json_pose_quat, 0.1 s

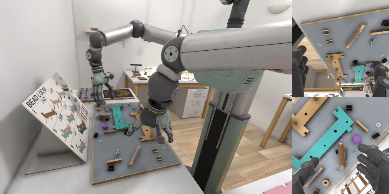R 588 -250 147, -19 24 -95, 77 63 0, 77, tips 0 -53 145, 23 42 147, 0 42 147, -23 41 147. L 498 104 148, -14 -38 -91, 93 -36 0, 126, tips 0 76 145, 23 -74 147, 0 -74 147, -23 -74 147. Camera 720 466 456, -43 -82 -37, -90 43 9
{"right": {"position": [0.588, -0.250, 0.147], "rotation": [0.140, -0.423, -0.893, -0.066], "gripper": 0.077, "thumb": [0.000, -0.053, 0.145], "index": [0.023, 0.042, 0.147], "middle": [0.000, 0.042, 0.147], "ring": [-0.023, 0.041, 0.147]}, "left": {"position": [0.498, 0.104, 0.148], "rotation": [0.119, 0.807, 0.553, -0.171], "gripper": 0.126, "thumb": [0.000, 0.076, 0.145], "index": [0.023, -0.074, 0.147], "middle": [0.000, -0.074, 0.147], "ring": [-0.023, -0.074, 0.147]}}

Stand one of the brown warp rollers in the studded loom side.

{"right": {"position": [0.595, -0.257, 0.139], "rotation": [0.139, -0.423, -0.893, -0.066], "gripper": 0.057, "thumb": [0.000, -0.043, 0.145], "index": [0.023, 0.030, 0.147], "middle": [0.000, 0.030, 0.147], "ring": [-0.023, 0.029, 0.147]}}
